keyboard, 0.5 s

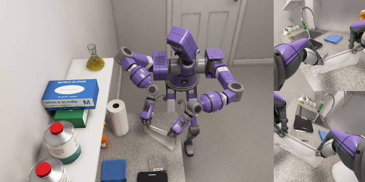R -20 1218 986, 0 98 -18, -49 -16 -86, 0, tips 15 38 126, 16 52 126, 6 45 63, -10 43 56. L 100 1218 918, -43 90 7, 49 16 86, 0, tips 16 -38 127, 17 -51 126, 7 -44 67, -10 -41 60. Camera 1342, -5 68 73, 100 7 0

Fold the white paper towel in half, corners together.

R> d21 r7 s32 k17 q11 j7 L> d32 r8 s8 k17 q10 j7 thumb 1 -2 -1 index 1 2 0
